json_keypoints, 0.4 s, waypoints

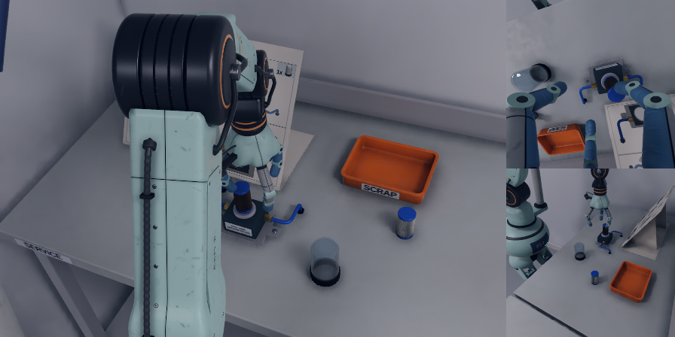R 413 125 148, 0 -1 -100, 69 72 -1, 80, tips 0 -48 146, 42 24 146, -41 24 146. Base. Camera -215 -246 917, 61 37 -70, 43 -90 -10
{"arm": {"points": [413.3, 125.9, 267.9, 378.6, 88.9, 148.1, 447.6, 161.5, 147.6], "thumb": [0.0, -48.1, 146.3], "index": [41.8, 24.2, 146.4], "middle": [-41.4, 23.9, 146.2]}, "base": [0.0, 0.0, 0.000]}

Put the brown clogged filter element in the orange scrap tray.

{"arm": {"points": [423.9, 162.1, 263.6, 393.1, 122.6, 143.7, 453.8, 202.1, 143.6], "thumb": [0.0, -48.3, 146.1], "index": [41.9, 24.6, 146.4], "middle": [-41.3, 23.7, 146.3]}}
